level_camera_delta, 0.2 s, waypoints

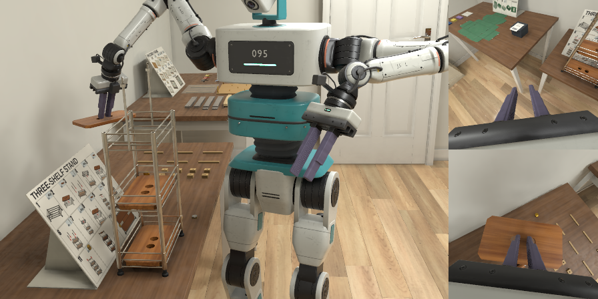R -468 438 1825, -30 91 30, 71 0 71, 18. L 162 407 1066, -52 77 -38, -60 0 80, 32. Base. Camera 729, -1 31 95, 100 4 0

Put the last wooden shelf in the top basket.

R480472461500482500494 L500500500 B500500500
